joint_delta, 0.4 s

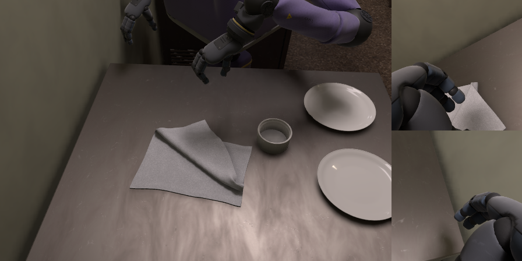R joints 45 0 -59 113 5 -114 61, 411 30 1019, 0 2 -100, 100 1 0, 83, tips 17 -11 104, 26 92 107, 7 92 107. L joints 11 65 7 122 69 -79 9, 422 390 1077, 0 0 -100, -95 32 0, 36, tips 17 -14 106, 26 -66 106, 7 -66 106. Torso joints 411. Camera 853 860 1596, -40 -52 -75, -77 64 -3

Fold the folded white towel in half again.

R499500499500499499501500t500500500i500500500m500500500 L495487481490479518492499t500500500i500500500m500500500
